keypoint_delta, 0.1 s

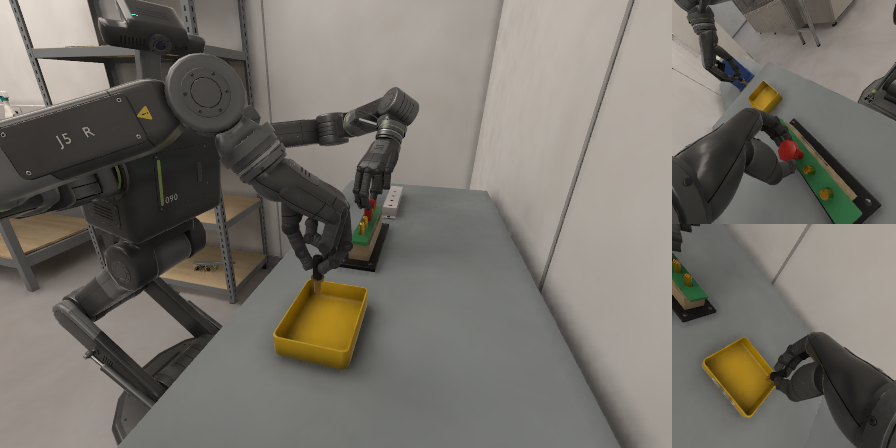R -25 208 356, -1 100 0, 100 1 7, 4, tips 15 37 124, 23 57 125, 6 55 126, -10 43 56, -22 42 51. L 76 239 677, 0 100 -1, 51 0 86, 28, tips 16 -25 124, 25 -68 125, 6 -67 125, -10 -43 56, -22 -42 51. Base. Camera 351, 0 40 92, 100 0 0

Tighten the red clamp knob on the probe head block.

R500500500504499501495499500t500510497i499495498m500494498r500500500l501499501 L499500499495501488502500513t500501500i500499500m500499500r500500500l501500500 B500500500
